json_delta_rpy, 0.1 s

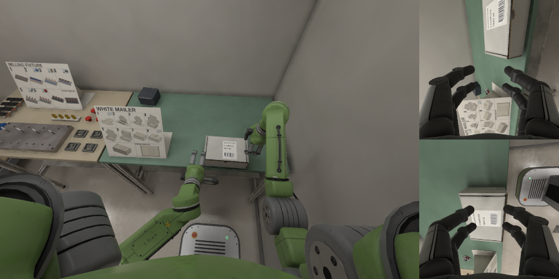R 500 -160 1052, 13 11 -98, -99 3 -13, 51, tips 19 -34 147, 18 33 147, -18 33 147, -18 -34 147. L 399 73 1054, 85 -2 -53, -53 7 -85, 52, tips 19 34 146, 18 -34 146, -18 -34 146, -18 34 147. Base. Head 4 56. Camera 101 5 1673, 56 4 -83, 7 -100 0

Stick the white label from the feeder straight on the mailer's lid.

{"right": {"position": {"x": -0.1, "y": -2.1, "z": 1.5}, "grip": 0.42}, "left": {"position": {"x": 0.0, "y": 0.3, "z": 0.3}, "grip": 0.42}}
